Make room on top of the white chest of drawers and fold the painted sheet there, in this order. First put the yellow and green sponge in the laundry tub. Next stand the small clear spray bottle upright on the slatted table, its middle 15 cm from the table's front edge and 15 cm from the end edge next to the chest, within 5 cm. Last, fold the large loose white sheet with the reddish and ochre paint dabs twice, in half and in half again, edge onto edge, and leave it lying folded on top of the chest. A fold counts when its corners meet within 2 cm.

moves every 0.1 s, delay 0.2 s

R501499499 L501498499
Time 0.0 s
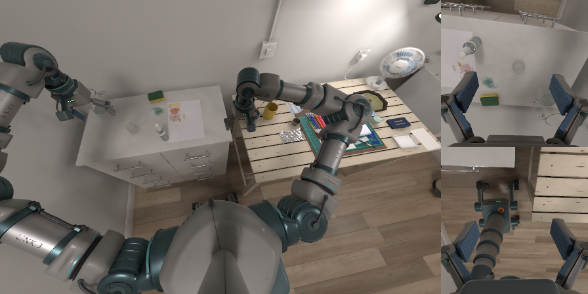C564 R523632337500600499597500524096e600590321 L388610334501600499403500475096e378573257 E486564

hold
L504499500501500499500
L507501503503500497500
L511502505504499494500e500501501
L516502507505499492500e500501501
L521501510507499490500e499502500
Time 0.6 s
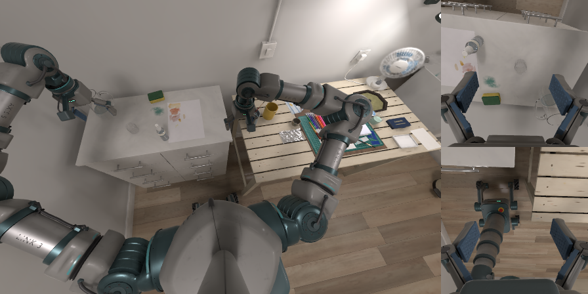C564 R523632337500600499597500524096e599590321 L390611335503600501403503475096e377574257 E486564

L525501512509498487500e498503499
L528500513510496484500e497503498
L532497515510495482500e497504498
L535493516510493479500e497504498
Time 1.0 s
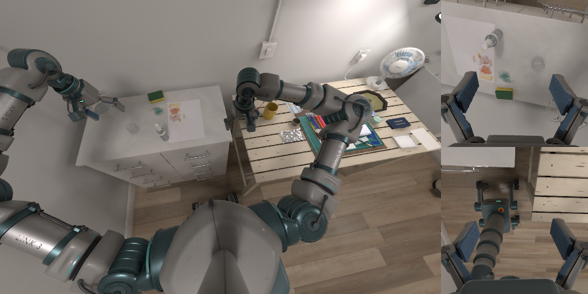C564 R523632337500600499597500524096e599590321 L398612340517598511405520474096e376574256 E486564

L536490517511492476500e496505498
L536485518511490474500e495506496
L534480518510487472500e494507495
L531475519509484469500e494508495
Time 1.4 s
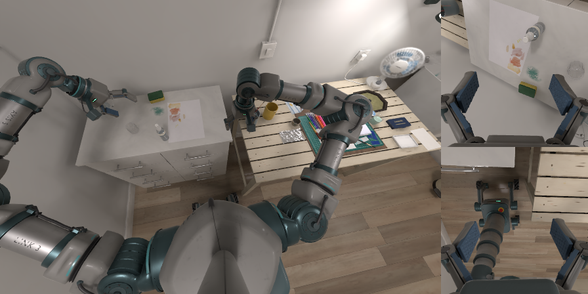C564 R523632337500600499597500524096e599590321 L414609348547583530422555470096e374576253 E486564

L525471520508482467500e494507494
L517469521506480466500e494508494
L507468521504477465500e493509494
L496471520502475463500e493510493
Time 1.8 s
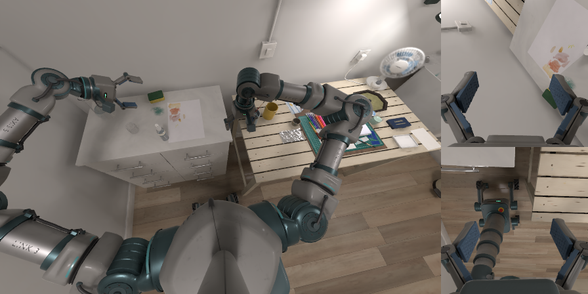C564 R523632337500600499597500524096e599590321 L425600356566556550456583465096e373577251 E486564

L485475520500473463500e493510493
L474482519496471463500e494509494
L465487516493469461500e495507494
L458495513490468459500
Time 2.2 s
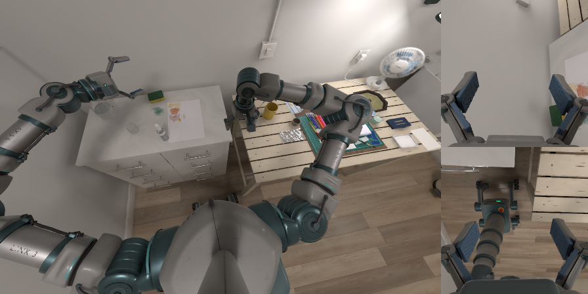C564 R523632337500600499597500524096e599590321 L424589366563519576518591462096e370580247 E486564

L453501510487466455500
L450504506485465448500e497507499
L452506501484466443500e497509502
L458509496485467439500e500504505
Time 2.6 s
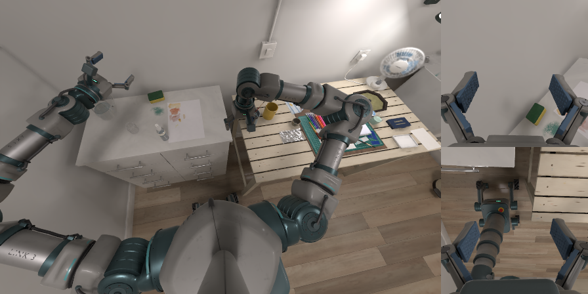C564 R523632337500600499597500524096e600590321 L407586373527504596581552475096e368582244 E486564

L464509493487467436500
L470512490488467438500
L473516487489466441500
L474521483489464445500
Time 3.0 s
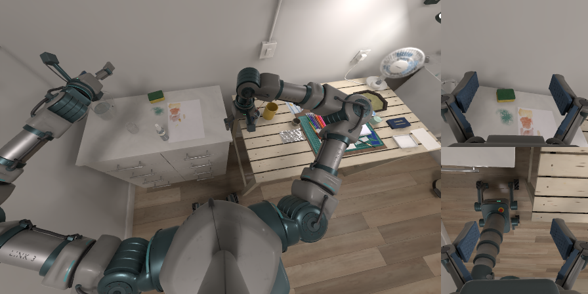C564 R523632337500600499597500524096e600590321 L388590373489521597592464518096e367584244 E486564

L474529478487463449500e501507511
L475534473485462454500e500511512
L477537469483463461500e501508511
L480536466482466467500e501507510
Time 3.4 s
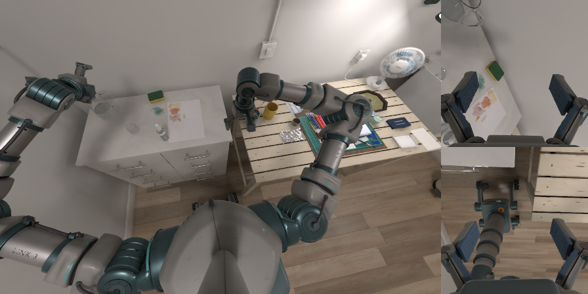C564 R523632337500600499597500524096e599590321 L376600366474555580516421559096e368586247 E486564

L484532465482470474500e500509508
L488529465482472478500e500510508
L491525466483475482500e500509507
L494520469484479485500e500509507
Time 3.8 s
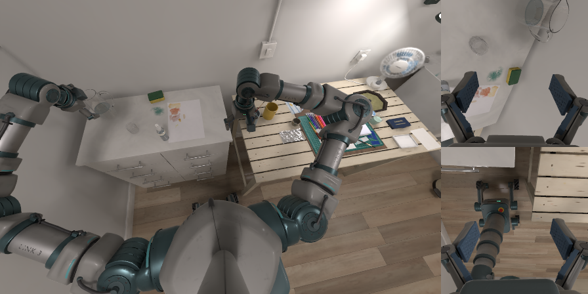C564 R523632337500600499597500524096e600590321 L367616352478585549447448567096e367590249 E486564

L496514473486483488500
L498510477488486490500
L499507482491489493500
L500504488493492495500
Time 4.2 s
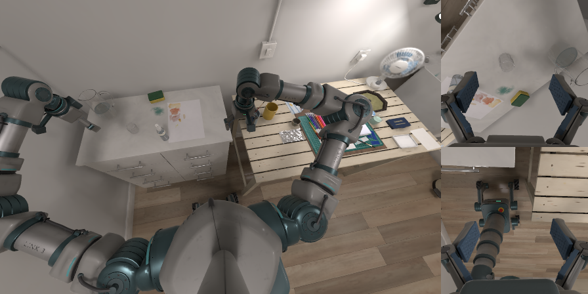C564 R523632337500600499597500524096e600590321 L364626339489597522418479554096e366594250 E486564

L501501492496495497500
L501499496498498499500
hold
hold
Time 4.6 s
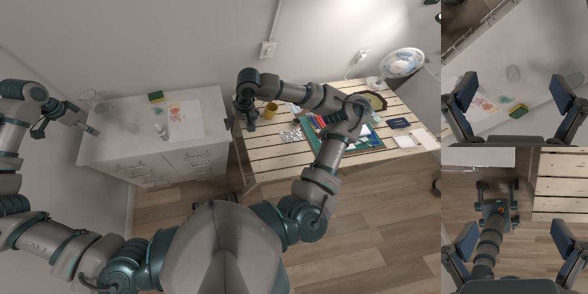C564 R523632337500600499597500524096e600590321 L363629334496599511411491544096e366595250 E486564

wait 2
L502498499
L503497498
hold
L502497499
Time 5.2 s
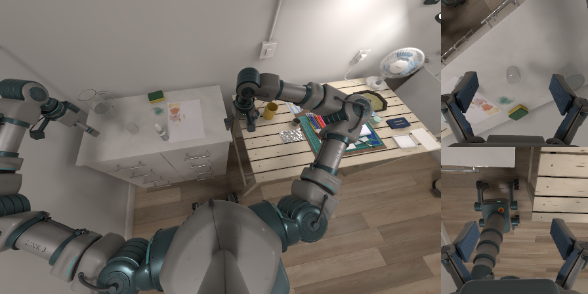C564 R523632337500600499597500524096e600590321 L363629334496599510411492544096e366595250 E486564

hold
hold
L501498499
B500503494
B499508483
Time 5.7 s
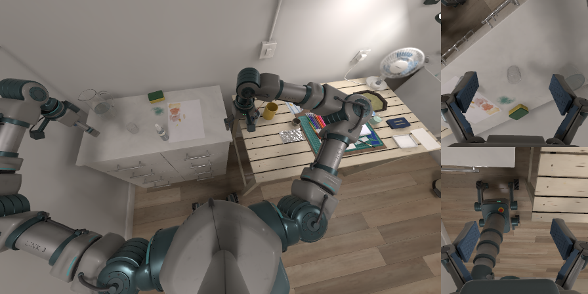C564 R523632337500600499597500524096e600590321 L363629334496599510411492544096e366594250 E486564

B499513471
B499519460
B499524450
B498527441
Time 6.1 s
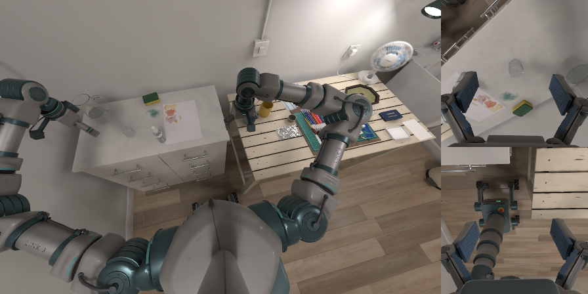C564 R522632337500600499597500524096e598590323 L363628333495599510411491544096e366595248 E486564

B498530434
B498533428
B499534424
B499535423
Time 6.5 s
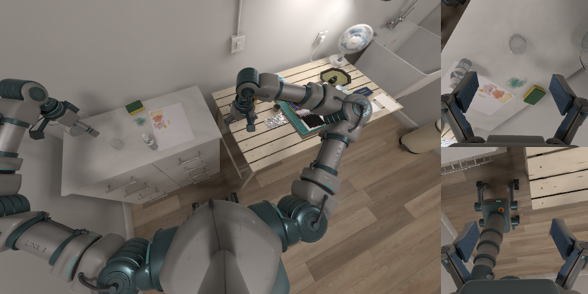C564 R522632337500600499597500524096e598590324 L363629333496599510411492544096e367595247 E486564

B499535425
B499533427
B499531431
B498528438
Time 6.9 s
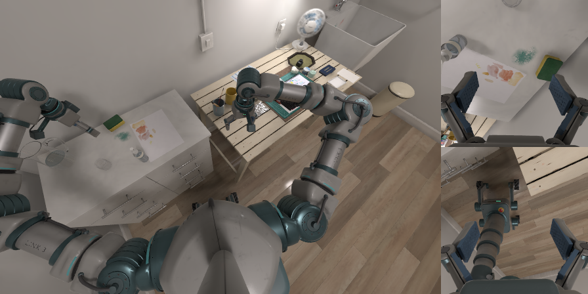C564 R523632337500600499597500524096e599590324 L363629334496599510411492544096e367594247 E486564

B498525446
B499521456
B499516466
B499510477
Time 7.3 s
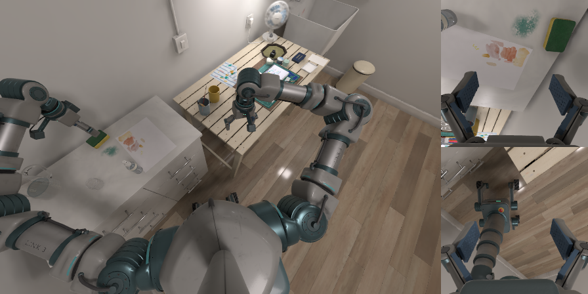C564 R523632338500600499597500524096e600590323 L364629334496599510411492544096e368594249 E486564

B500504489
hold
hold
hold
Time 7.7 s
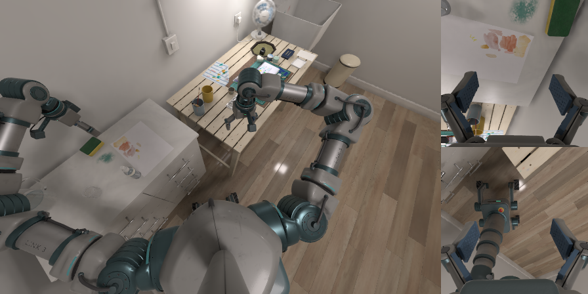C564 R524632338500600499597500524096e602590321 L364629334496599510411492544096e368594251 E486564

hold
hold
hold
hold
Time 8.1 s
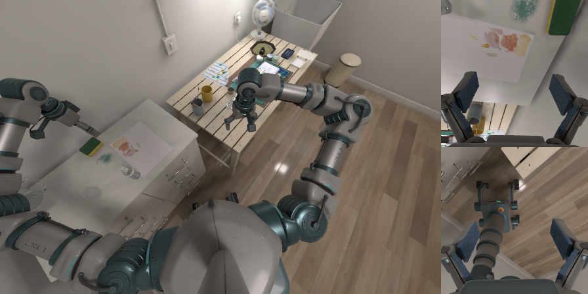C564 R523632337500600499597500524096e600590321 L363629334496599510411492544096e366594250 E486564

hold
hold
L493505499501500501500
L482513499502500501493
L472521498502501501500
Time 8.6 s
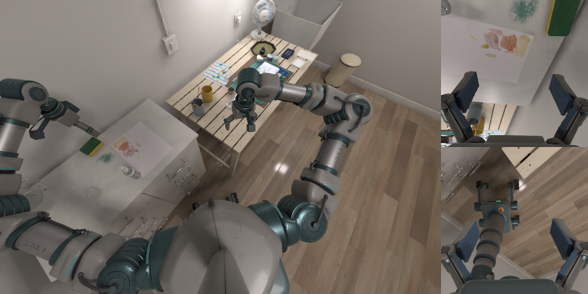C564 R523632337500600499597500524096e600590321 L363629334496599510411492544096e366595250 E486564

L465526499503501501490
L461528499504501502500
L461528499504501502496
L462528498504501502500
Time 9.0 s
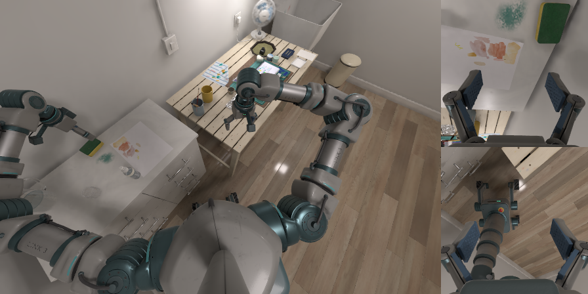C564 R523632337500600499597500524096e600590321 L351638333495599513411489545084e365599248 E486564

L464526498504500502500e500509503
L472520499503500502500
L482513499
L492505499
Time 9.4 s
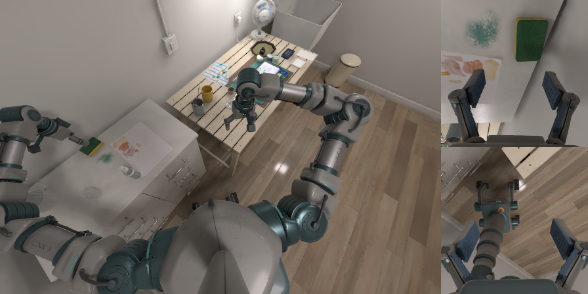C564 R523632337500600499597500524096e600590321 L334651333493598518412485545080e364604247 E486564

L499500500501500501497
hold
hold
hold
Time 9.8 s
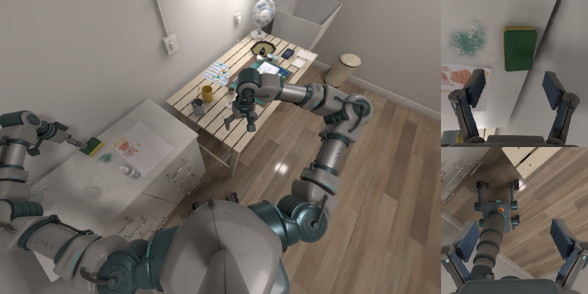C564 R523632337500600499597500524096e600590321 L329655333491598520412483545079e364606248 E486564

hold
L499508503
L496520507
L495529509
L495532509
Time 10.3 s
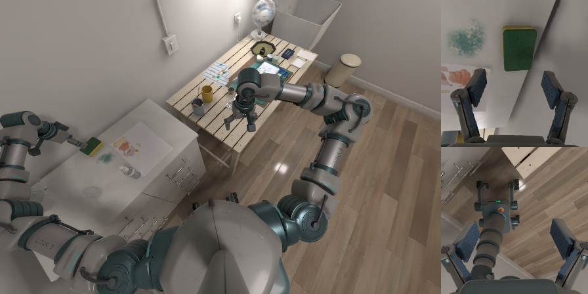C564 R523632338500600499597500524096e600590321 L328657334491598520412483545077e364606249 E486564

L496530506
L498525503
L500521501
L501518500
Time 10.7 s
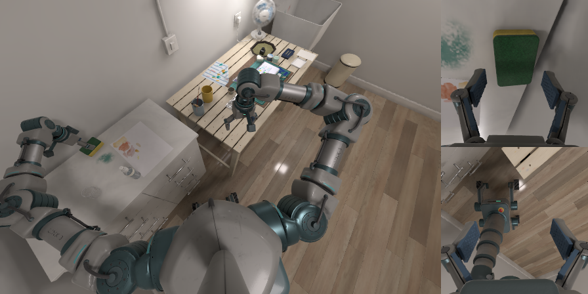C564 R523632337500600499597500524096e600590321 L325671338491598520412483545077e366612255 E486564

L501510499
hold
hold
L502497499500500500486
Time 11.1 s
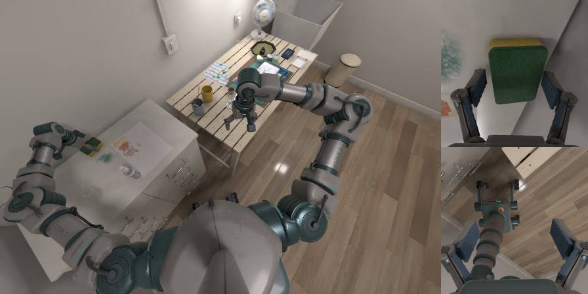C564 R523632337500600499597500524096e600590321 L325680338491598520412483545077e367616257 E486564

hold
hold
L501498499501500500497
hold
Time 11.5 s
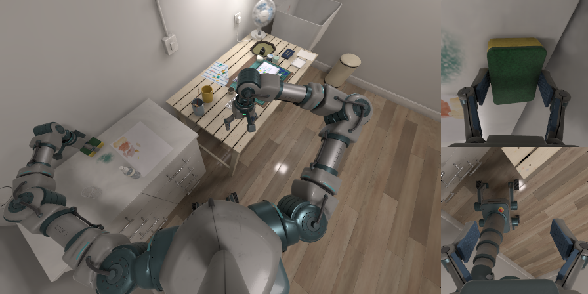C564 R523632337500600499597500524096e600590321 L325679338491598520412483545064e367616257 E486564

L502499499500500500500
L502499499500500500490
L501498499500500500490
L501498499500500500492
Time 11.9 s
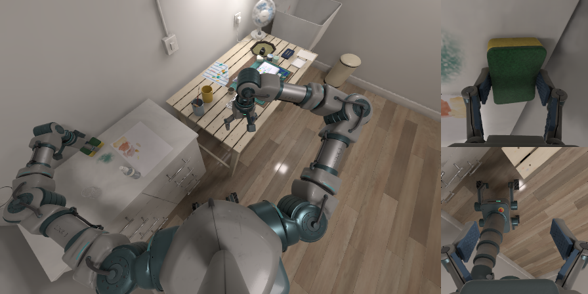C564 R523632338500600499597500524096e600590321 L325679339491597520412483544061e367616257 E486564

hold
hold
hold
L501500499500500500490
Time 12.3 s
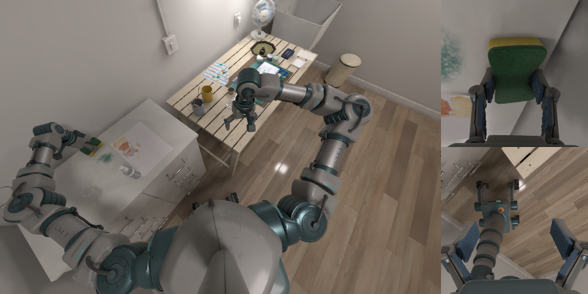C564 R523632338500600499597500524096e600590321 L325679339491597520412483544049e367616257 E486564

L501500499500500500490
L501500499500500500506
L501500499
hold
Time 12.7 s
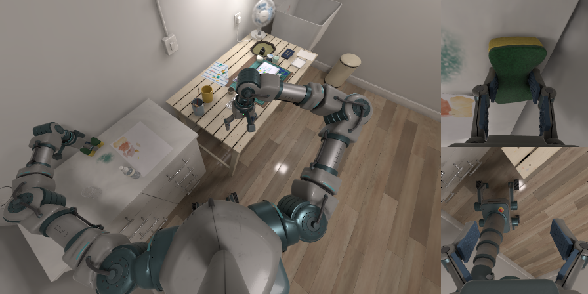C564 R523632338500600499597500524096e600590321 L324679339491597521412483544042e367616257 E486564

hold
hold
L503487497e500491500
L506474496
L509463495
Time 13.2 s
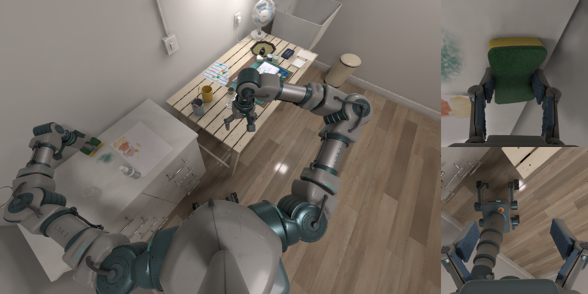C564 R523632338500600499597500524096e600590321 L324679339491597521412483544051e367616257 E486564

L514458494
L522455493
L530456494499500501500
L534457494
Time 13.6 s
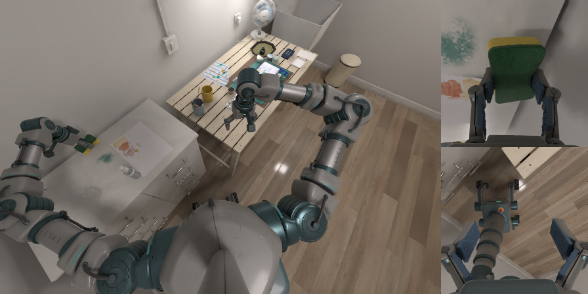C564 R523632337500600499597500524096e600590321 L328666337491597521412482544051e365609251 E486564

L537457494
L540460494e501484495
L543464494e501487498
L546469493498498499500e502490501
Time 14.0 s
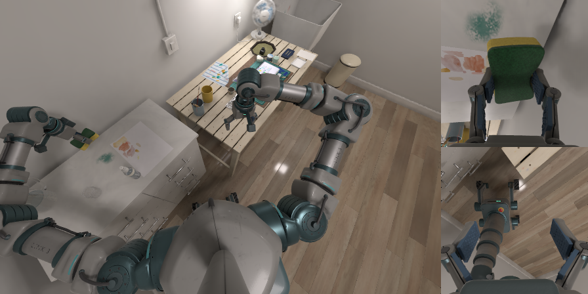C564 R523632338500600499597500524096e600590321 L342648335490597521412482545051e363604245 E486564

L549474493497496498500e504487508
L552481493495495497500
L554484494494495497500
L555488494494495496500
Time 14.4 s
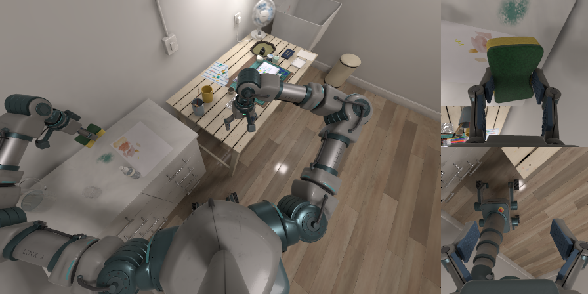C564 R523632338500600499597500524096e600590321 L361635332491598518411484542051e364598243 E486564

L555490493495495496500
L556490493495495497500
L555490494495495497500e511487520
L554491494495495497500
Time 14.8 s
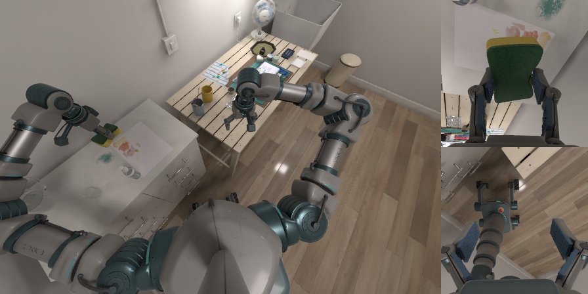C564 R523632337500600499597500524096e600590321 L387629329495599509407492535051e367594251 E486564

L551492494495495497500
L541493495496496497500
L529495496497498497500
L516497497498499498500
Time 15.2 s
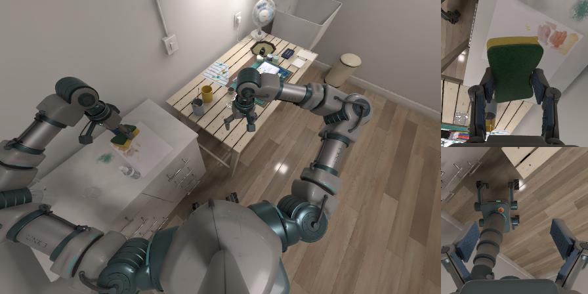C564 R523632337500600499597500524096e599590321 L407626327497600503405497530051e370589257 E486564

hold
hold
hold
hold
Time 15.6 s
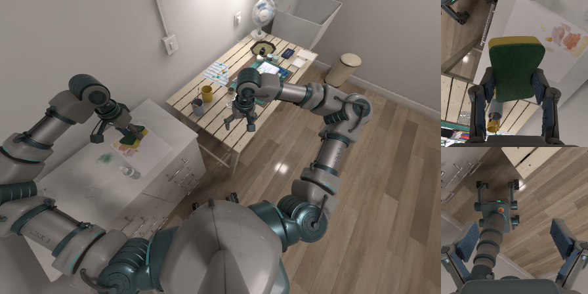C564 R523632337500600499597500524096e599590321 L415625326499600500404500527051e372588260 E486564

hold
L500499499
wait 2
L500498499
hold
B500500499
B500495493
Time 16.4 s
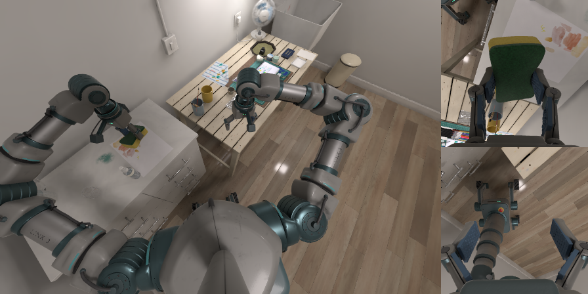C564 R523632337500600499597500524096e599590321 L415625326500600500404500527051e372588260 E486564

B500487481
L504498500 B500478468
B500470456
B500462445
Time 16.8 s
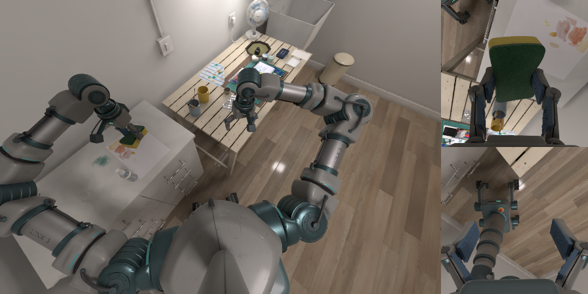C564 R524632338501600499597499524096e601590323 L416626326501600500404501527051e374588259 E486564

B500457437
B499454431
B498452427
B498452426
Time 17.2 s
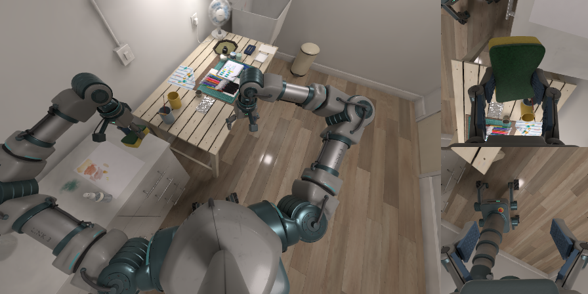C564 R525632338500600499597500524096e598591322 L417625326500600499404500528051e372588257 E486564

B498453428
B499456432
B499460439
L498499498501500500500 B499466448
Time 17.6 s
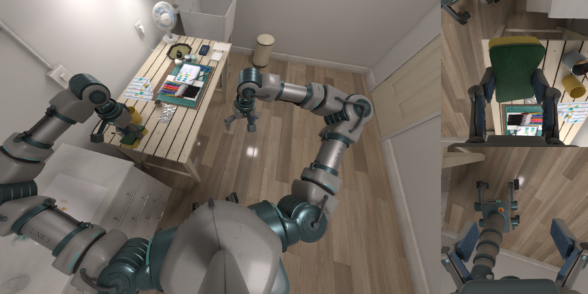C564 R523632337500600499597500524096e595590322 L415625326500600499404500528051e369588256 E486564

B500473459
B501482473
B500491486
B503497494
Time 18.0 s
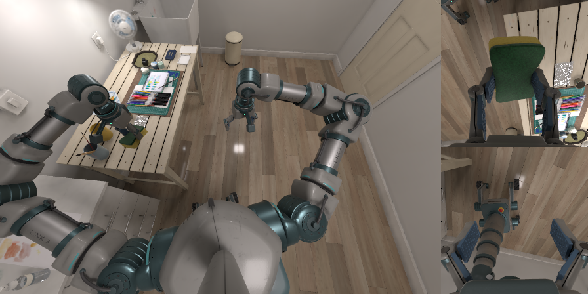C564 R521632337499600499597501524096e594590321 L413625325499600500404499528051e368588257 E486564

B511498495
B521496490
B531494484
B541491478
